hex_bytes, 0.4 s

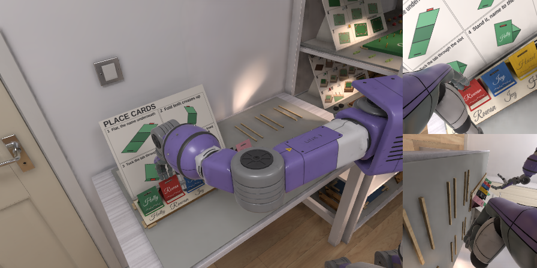R 478 629 902, -52 50 70, -79 5 -62, 0, tips 22 44 80, 17 46 124, 6 44 74, -10 40 66. L -140 612 610, 14 97 -22, 53 -26 -81, 96, tips 15 12 123, 21 -105 124, 4 -105 125, -12 -106 121. Base. Camera 1531, -5 58 81, 100 9 0

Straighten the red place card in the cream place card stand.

800800800800800800FFF8008008008008008008008008008008008007E46E07A771B8187E92698027A17FE7FF87780180186A7F6801877800800800800
